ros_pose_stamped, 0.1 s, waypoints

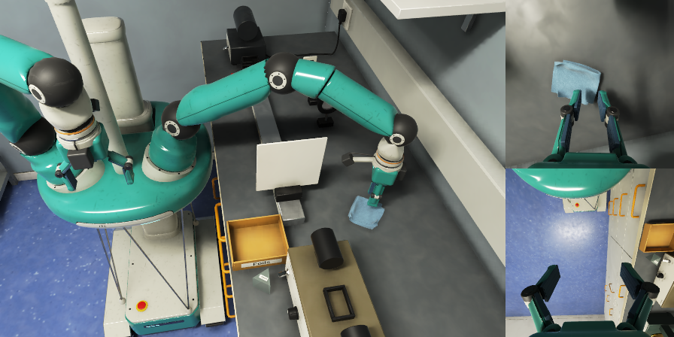R 368 51 269, 0 0 -100, 0 100 0, 96. L 320 683 47, 0 0 -100, -92 40 0, 28. Camera 872 263 823, -66 11 -74, 16 99 1
right_pose: {position: {x: 0.3678, y: 0.0510, z: 0.2689}, orientation: {x: 0.000, y: -1.000, z: 0.000, w: 0.000}}
right_gripper: {position: 0.0960}
left_pose: {position: {x: 0.3202, y: 0.6833, z: 0.0468}, orientation: {x: 0.549, y: -0.836, z: 0.002, w: 0.000}}
left_gripper: {position: 0.0285}

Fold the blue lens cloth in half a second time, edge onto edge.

right_pose: {position: {x: 0.3676, y: 0.0510, z: 0.2692}, orientation: {x: 0.000, y: -1.000, z: 0.000, w: 0.000}}
left_pose: {position: {x: 0.3175, y: 0.6844, z: 0.0397}, orientation: {x: 0.503, y: -0.865, z: 0.002, w: 0.001}}
